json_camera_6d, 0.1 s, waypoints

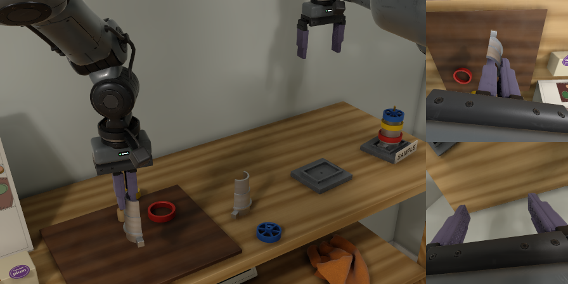R 273 -236 1418, 1 88 48, -91 21 -36, 94. L -154 102 987, 1 87 48, -95 17 -28, 9. Base. Camera 1549, -1 -88 -48
{"right": {"position": [0.273, -0.236, 1.418], "rotation": [0.411, 0.434, -0.802, -0.912, 0.207, -0.355], "gripper": 0.094}, "left": {"position": [-0.154, 0.102, 0.987], "rotation": [0.325, 0.455, -0.829, -0.946, 0.166, -0.279], "gripper": 0.009}, "base": [0.000, 0.000, 0.000]}

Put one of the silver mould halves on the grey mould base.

{"right": {"position": [0.273, -0.237, 1.418], "rotation": [0.411, 0.434, -0.802, -0.912, 0.208, -0.355], "gripper": 0.094}, "left": {"position": [-0.124, 0.065, 0.995], "rotation": [0.232, 0.461, -0.856, -0.973, 0.115, -0.202], "gripper": 0.000}, "base": [0.000, 0.000, 0.000]}
